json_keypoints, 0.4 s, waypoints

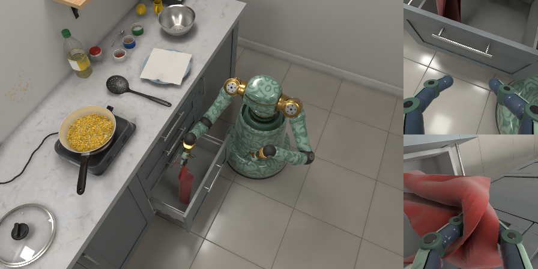R 609 -236 612, 62 1 -79, 78 -15 61, 0, tips 0 -4 98, 0 5 98. L 429 40 617, 21 -64 -74, -95 -31 0, 30, tips 0 21 96, 0 -20 97. Camera 1258 266 2193, -47 -27 -84, -45 89 -3
{"right": {"points": [535.1, -237.7, 706.3, 601.4, -234.7, 605.9, 617.0, -237.6, 618.1], "thumb": [0.0, -4.0, 98.2], "index": [0.0, 5.5, 98.4]}, "left": {"points": [403.9, 116.5, 705.9, 404.9, 32.6, 616.6, 452.3, 48.0, 616.5], "thumb": [0.0, 20.7, 96.3], "index": [0.0, -20.0, 97.1]}}

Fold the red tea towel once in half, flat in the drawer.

{"right": {"points": [540.6, -239.1, 702.5, 607.6, -236.1, 602.5, 623.2, -238.4, 614.8], "thumb": [0.0, 19.6, 82.4], "index": [0.0, -25.8, 74.7]}, "left": {"points": [404.1, 116.6, 705.1, 404.8, 32.6, 615.8, 452.5, 48.1, 615.6], "thumb": [0.0, 20.2, 96.3], "index": [0.0, -19.8, 97.1]}}
